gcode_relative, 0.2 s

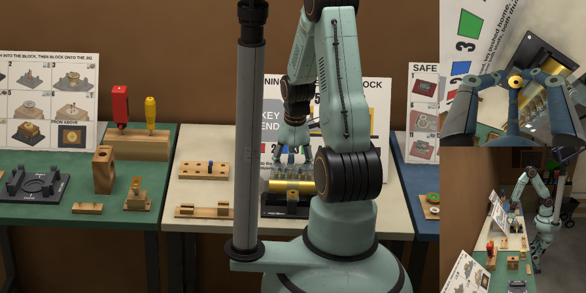R 391 95 80, 7 0 -100, -100 -1 -7, 31, tips 0 -21 146, 21 14 146, -20 13 146. Base. Camera -1268 193 1163, 85 5 -53, 7 -100 1

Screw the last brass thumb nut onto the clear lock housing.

G91 G1 X2.1 Y-7.7 Z-0.6 A0.0 B0.0 C0.0 S30.9
M100 (index) 0.9 -0.3 -0.8
